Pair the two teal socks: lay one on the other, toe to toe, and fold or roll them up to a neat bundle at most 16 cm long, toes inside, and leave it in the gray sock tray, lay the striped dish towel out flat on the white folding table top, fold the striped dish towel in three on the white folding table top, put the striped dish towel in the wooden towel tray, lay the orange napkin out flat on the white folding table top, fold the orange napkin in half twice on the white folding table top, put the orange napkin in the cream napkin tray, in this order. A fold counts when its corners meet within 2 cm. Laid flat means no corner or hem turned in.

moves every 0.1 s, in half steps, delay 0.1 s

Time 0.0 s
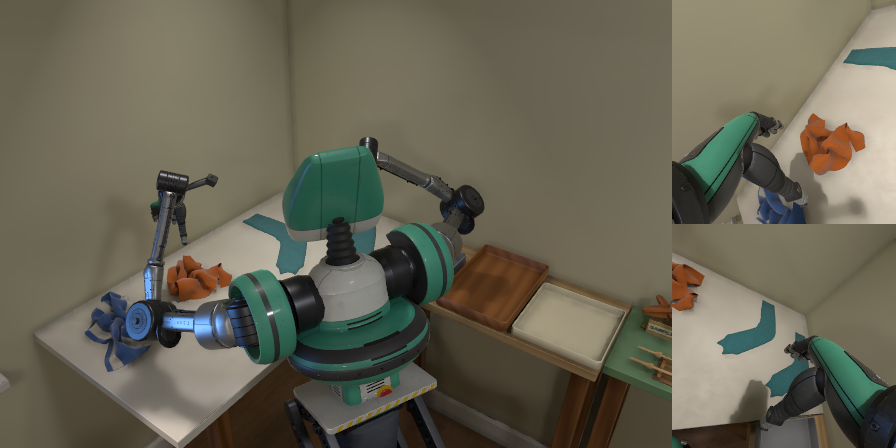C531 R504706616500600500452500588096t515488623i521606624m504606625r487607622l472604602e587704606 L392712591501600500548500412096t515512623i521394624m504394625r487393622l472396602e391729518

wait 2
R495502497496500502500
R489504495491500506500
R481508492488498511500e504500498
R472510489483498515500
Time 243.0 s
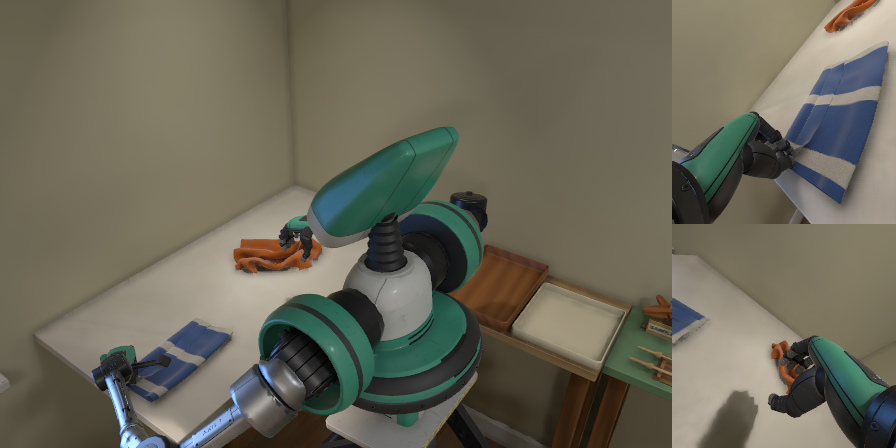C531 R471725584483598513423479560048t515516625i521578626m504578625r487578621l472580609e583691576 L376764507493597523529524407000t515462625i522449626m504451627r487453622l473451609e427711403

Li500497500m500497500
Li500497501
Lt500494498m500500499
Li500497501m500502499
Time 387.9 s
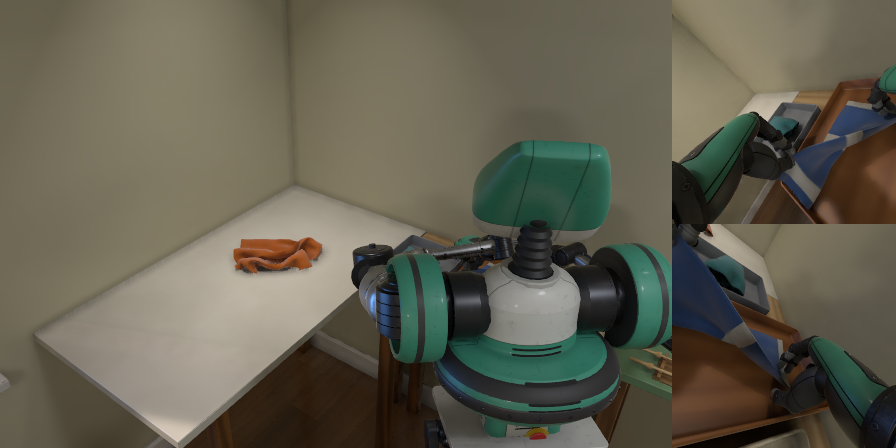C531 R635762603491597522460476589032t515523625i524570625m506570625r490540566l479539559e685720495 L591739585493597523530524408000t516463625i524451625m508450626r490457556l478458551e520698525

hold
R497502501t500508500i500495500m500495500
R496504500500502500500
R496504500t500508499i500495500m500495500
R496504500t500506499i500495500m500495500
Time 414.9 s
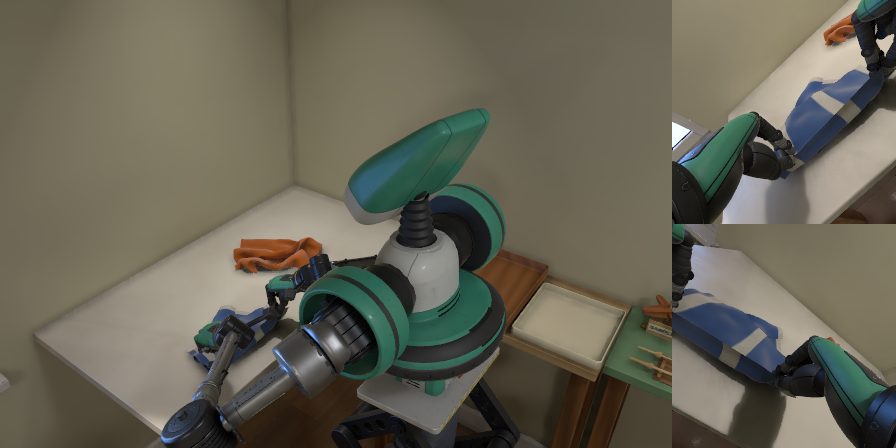C531 R460758560485599506417485554000t514541626i526550626m502550626r490543556l478542550e564724581 L429759519494599514563515424000t517463625i524450625m509449626r490457556l478458551e442699409

R523522484 L521522483
R515514488497500498500 L514516485497500498500
R508506495 L508510491
R503502499 L501504498498500499500
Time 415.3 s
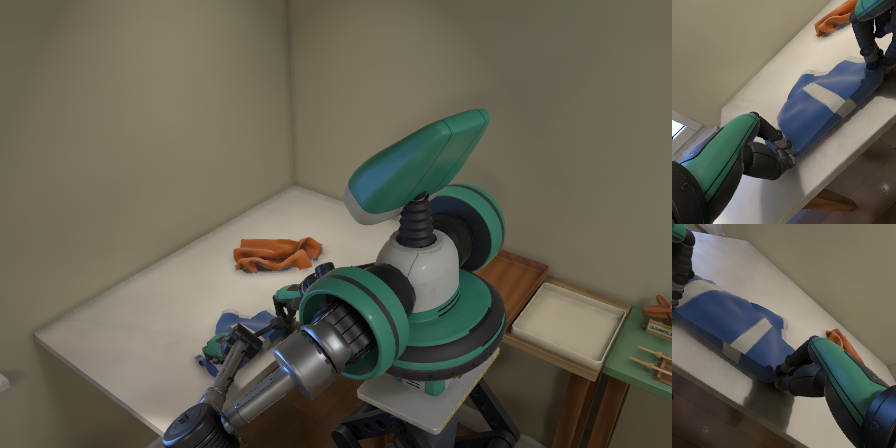C531 R465764556489599503417489555000t514541626i526550626m502550626r490543556l478542550e567725580 L434764514496599511563511423000t517463625i524450625m509450626r490457556l478458551e443699407

hold
hold
hold
R500496500t503523492i495490496m503489495 L498496499i497510496
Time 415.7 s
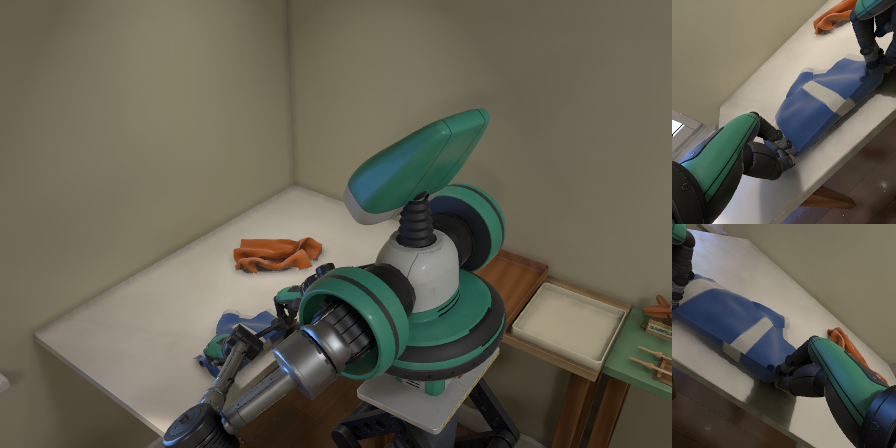C531 R465764556489599503417490555000t514541626i526550626m502550626r490543556l478542550e567725580 L434764515496599511563510423000t517463625i524450625m509450626r490457556l478458551e443699408

R499494502t502511496i498499499m504499497r500499502l500499501 Lt499490496i499501499m498502497r500501502l500501501
Rt501487500i500517502m502516500r500499503l501499503 L498496499t499508499i500487501m499487499r500502506l501501503
Rt501475499i500530500m501531499r500498508l501497506 Lt498520500i499474500m499476499r500504507l501502507
R500498500t501468498i501531499m500529499r500499505l501498507 Lt499524500i500477500m499475500r500502507l500501505
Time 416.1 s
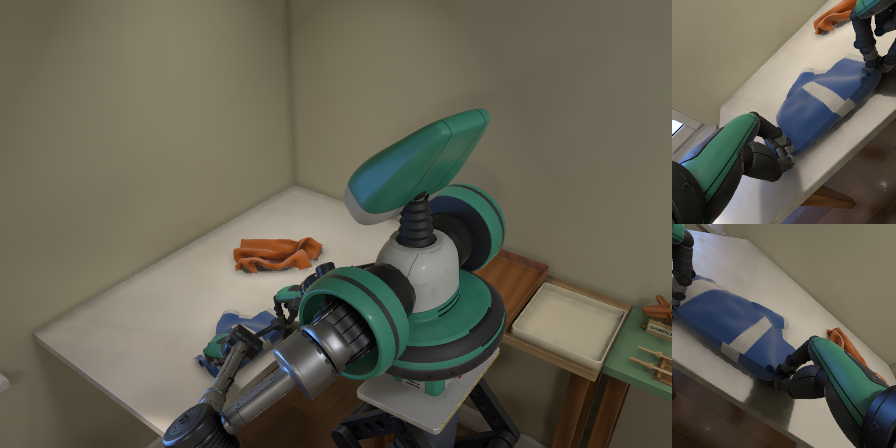C531 R465763556489599503417490555005t515537625i524556627m506558626r490542558l478541552e567725580 L434764514496599510563510423005t516464624i524444626m507444625r490458559l478459553e443699407

Rt500477499i499520498m500519499 Lt499516500i499483499r500501505l500501503
Rt499489499i499509498r500500502 Lt500506500r500500502l500500502
Rm500502500l500500502 Lr500500502
Rr500500502 Ll500500502
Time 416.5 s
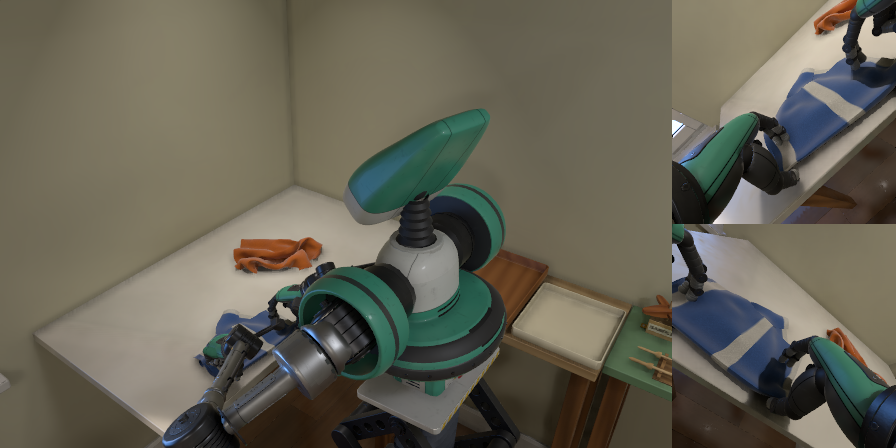C531 R465763556489599502417489555058t515510624i524583626m506583625r490540564l479539558e567725581 L434763514496599510563510423047t515484624i523423625m507423625r490460565l478461558e443699407

Rr500500502
Rt500501500
hold
R501486503501500498500 L500488500500498500500
R501466506500500496500 L499466502498496499500
R498458511500502493500 L492454505496494500500
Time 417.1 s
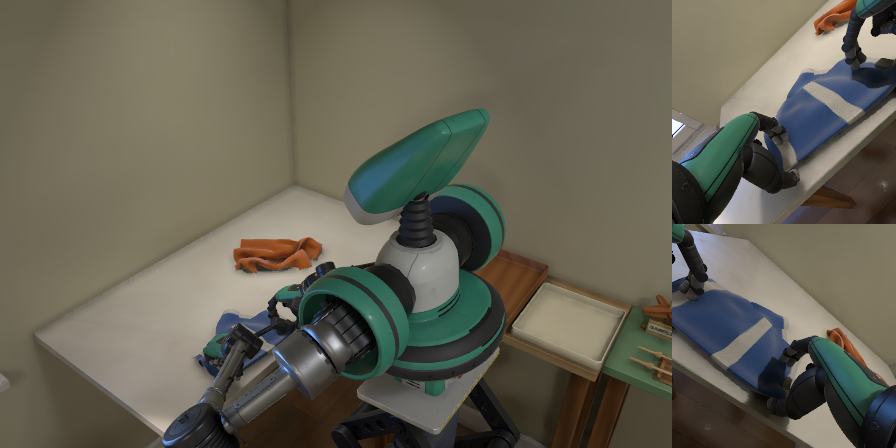C531 R465762556489599503417490555058t515510624i524583625m506583625r490540566l479539560e567725581 L434763514496599510564510424047t515484624i523422625m506422625r490460566l478461559e443699407

R492466519498504492500 L486460510494492498500
R484480528498506492500 L473474520493490496500
R476494537498506492500 L456486531493492496500
R471504545497506493500 L446492543493494496500
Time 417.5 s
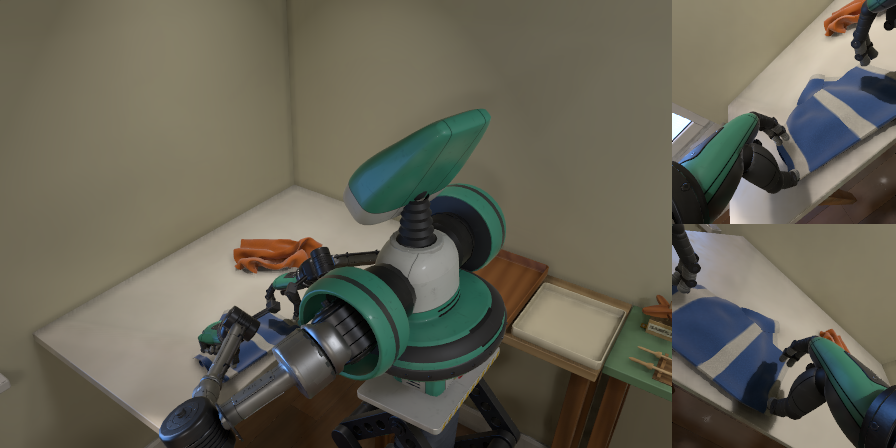C531 R464755560495600502418495557058t515510624i524583625m506583625r490540566l479539560e562723582 L430755517497600506568506427047t515484625i523422625m506422625r490460566l478461559e441698411

R466508549498506496500e475488505 L439496551493494496500e480510561
R468510546498506496500 L441496547495496497500
R473508538499504497500 L452498538496496500500
R483506522 L469500525
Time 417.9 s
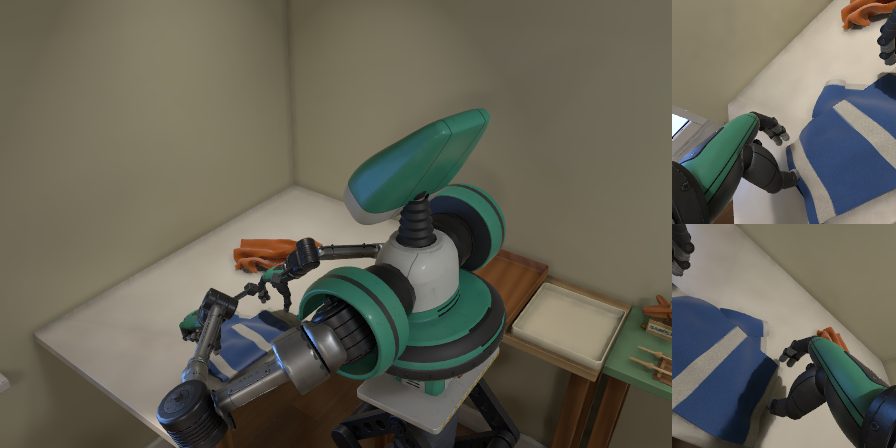C531 R456757571500600500421500561058t515510624i524583625m506583625r490540566l479539560e556721583 L416754527501600501571500430047t515484625i523422625m506422625r490460566l478461559e437701425

L486498510
R500500500500500500500
hold
hold
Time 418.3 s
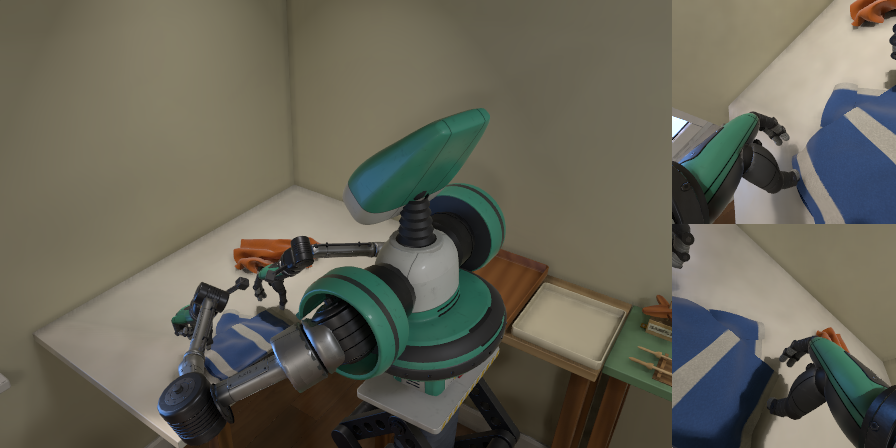C531 R454758573500600500421500561058t515510624i524583625m506583625r490540566l479539560e556721583 L413754529501600500572500431047t515484625i523422625m506422625r490460566l478461559e436701427

R501516503500504500500
R500532507498508499500
R500540504
R499534502500504500500
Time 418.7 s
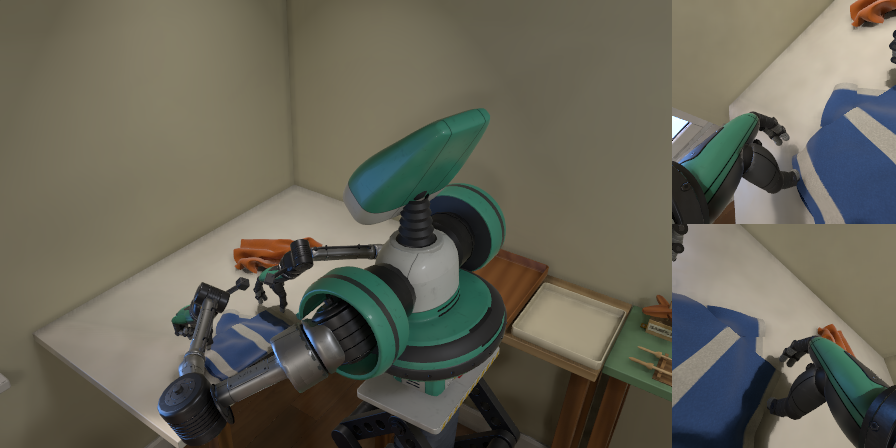C531 R455761573501600500423501563058t515510624i524583625m506583625r490540566l479539560e556722582 L414754529501600501572500431047t515484625i523422625m506422625r490460566l478461559e436701427

R500522500
hold
hold
hold
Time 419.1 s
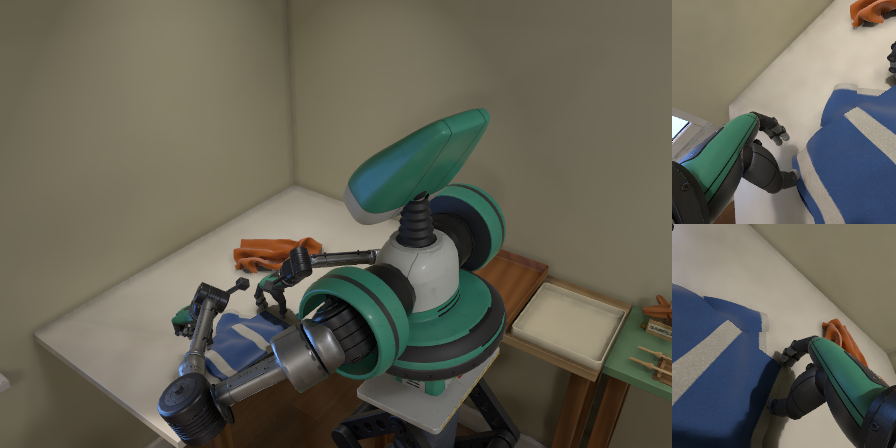C531 R454766574501600500424501565058t515510624i524583625m506583625r490540566l479539560e556723580 L414754529500600501572500431047t515484625i523422625m506422625r490460566l478461559e436701427

R500500500
R500502500
R501504498
R501506498
R500506500
R500506500
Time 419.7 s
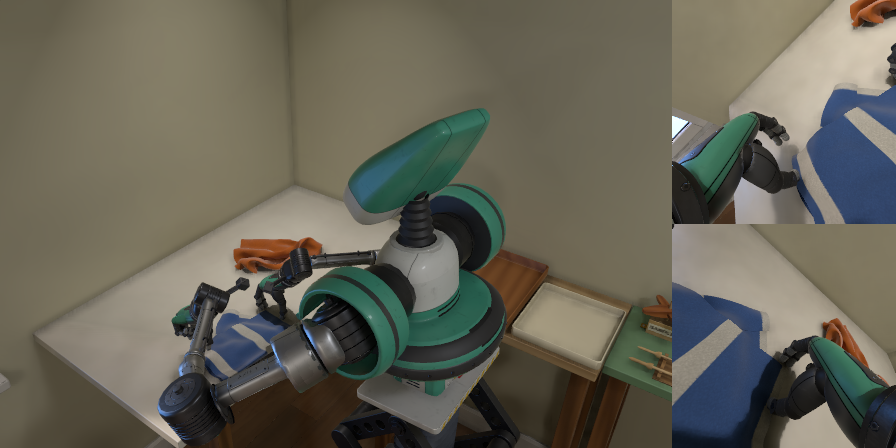C531 R454767573501600500424501565058t514510624i524583625m506583625r490540566l479539560e556724580 L414754529500600501572500431047t515484625i523422625m506422625r490460566l478461559e436701427

Rt501500500
hold
hold
Rt502500500
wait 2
Rt501506500i500495500m500495500
hold
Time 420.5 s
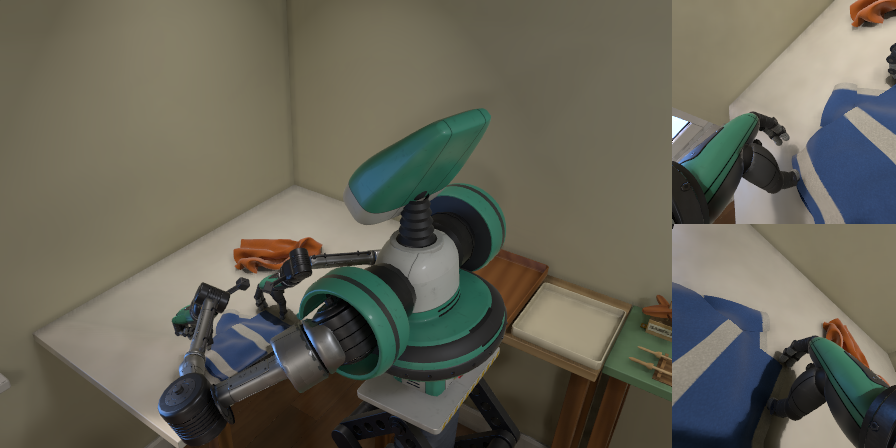C531 R454767573501600499424501565058t514510624i524583625m506583625r490540566l479539560e556724580 L414754529500600501572500431047t515484625i523422625m506422625r490460566l478461559e436701427

Ri500495500
Ri500495500m500495500
Rt501505500i500495500m500495500
Ri500495500
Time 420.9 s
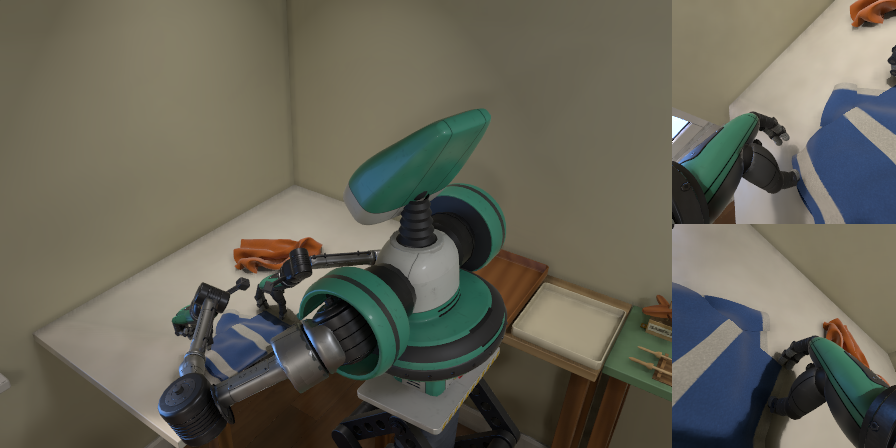C531 R454767573501600499424501565049t514513624i524578625m506577625r490540566l479539560e556724580 L414753529500600501572500431047t515484625i523422625m506422625r490460566l478461559e436701427

Rt500505500i500495500m500495500
Ri500495500m500495500
Rt500505500i500495500
Rt501505500i500494500m500495500
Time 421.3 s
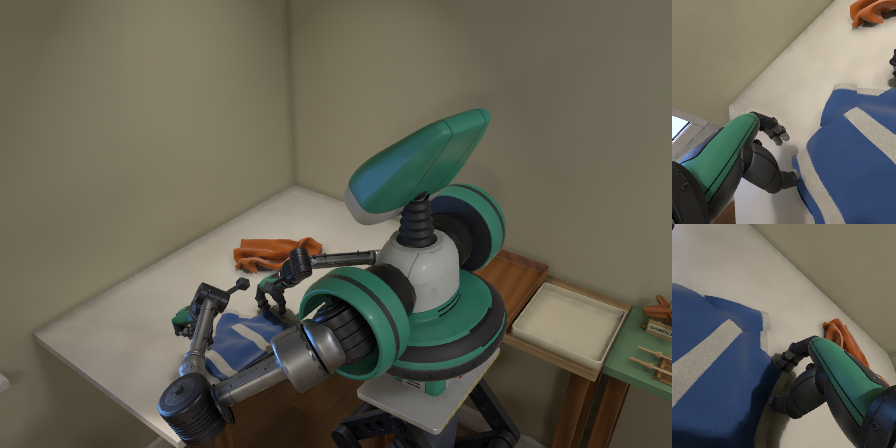C531 R454767573501600499424501565042t514515624i524572626m506571625r490540566l479539560e556724580 L414753529500600501572500431047t515484625i523422625m506422625r490460566l478461559e436701427

Rt501505500i500494500m500495500
Rt501505500i500494500
Rt501506500i500494500m500495500
Ri500494500m500495500
